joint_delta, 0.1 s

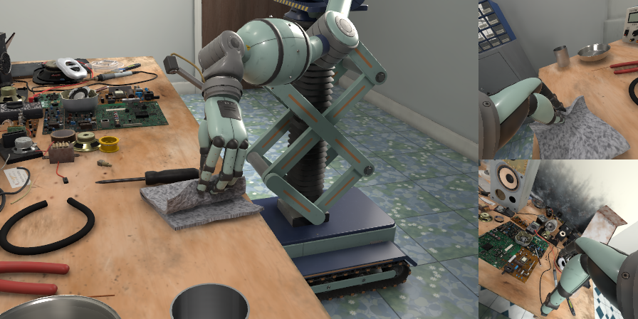R joints 97 16 -77 107 -117 102 -95, 506 31 278, 0 0 -100, 100 0 0, 96, tips 15 -12 123, 21 106 124, 4 106 125, -13 107 122. L joints 42 52 -11 50 10 -71 80, 554 770 50, 27 9 -96, 10 -99 -6, 0, tips 14 -38 126, 24 -53 127, 3 -53 127, -13 -47 122. Torso joints 285. Camera 721 1451 404, -28 -87 -41, -95 30 2

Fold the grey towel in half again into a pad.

L502504507510513488487500t503476492i496514495m501508496r500500500
